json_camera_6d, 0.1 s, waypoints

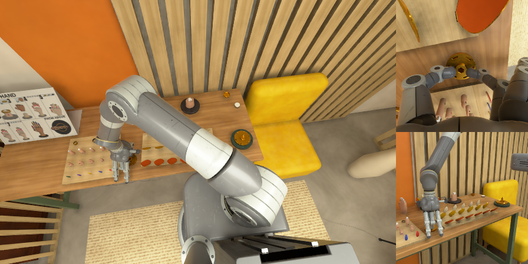R -388 155 1012, 0 47 88, -15 87 -47, 20, tips 0 -25 158, 30 122 160, 0 18 160, -30 121 160. Base. Head -6 62. Camera 988, 0 -47 -88
{"arm": {"position": [-0.388, 0.155, 1.012], "rotation": [0.989, 0.131, -0.070, -0.149, 0.873, -0.465], "gripper": 0.020, "thumb": [0.000, -0.025, 0.158], "index": [0.030, 0.122, 0.160], "middle": [0.000, 0.018, 0.160], "ring": [-0.030, 0.121, 0.160]}, "base": [0.000, 0.000, 0.000], "head": [-0.111, 1.083]}

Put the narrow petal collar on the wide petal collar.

{"arm": {"position": [-0.388, 0.153, 1.010], "rotation": [0.989, 0.132, -0.070, -0.149, 0.873, -0.465], "gripper": 0.005, "thumb": [0.000, -0.019, 0.155], "index": [0.030, 0.113, 0.165], "middle": [0.000, 0.009, 0.156], "ring": [-0.030, 0.112, 0.167]}, "base": [0.000, 0.000, 0.000], "head": [-0.111, 1.083]}
